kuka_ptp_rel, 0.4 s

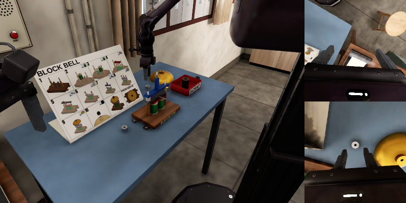R joints 80 45 -125 71 -48 6 -62, 497 -358 897, -1 0 -100, 4 -100 0, 43. L joints -32 124 11 100 -60 24 120, 451 440 1157, 0 0 -100, 0 100 0, 110. Torso joints 920. Base. Camera 180 572 1382, 25 -79 -56, -96 -29 0

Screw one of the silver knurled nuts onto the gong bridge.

R: PTP_REL {A1 -5.19, A2 -4.44, A3 -0.70, A4 -7.79, A5 3.55, A6 1.94, A7 -2.53}
L: PTP_REL {A1 0.07, A2 -0.07, A3 -0.04, A4 0.09, A5 -0.01, A6 -0.08, A7 0.01}
